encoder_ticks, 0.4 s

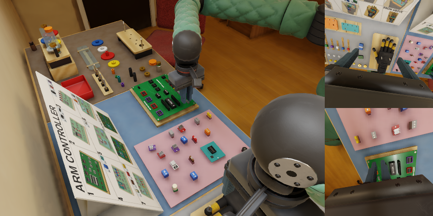R joints 91 63 -83 121 94 -97 -34, 650 -304 61, 0 0 -100, 100 4 0, 13. L joints 104 37 -83 93 -78 104 -122, 806 148 234, 0 0 -100, 0 -100 0, 110. Torso joints 458. Camera 975 213 628, -29 -65 -71, -89 46 -6
3085,2760,1109,3423,3123,944,1663,13,3233,2469,1101,3105,1160,3234,660,110,458

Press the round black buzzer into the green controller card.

3094,2658,1101,3461,3135,954,1803,27,3234,2468,1101,3104,1161,3235,661,110,456
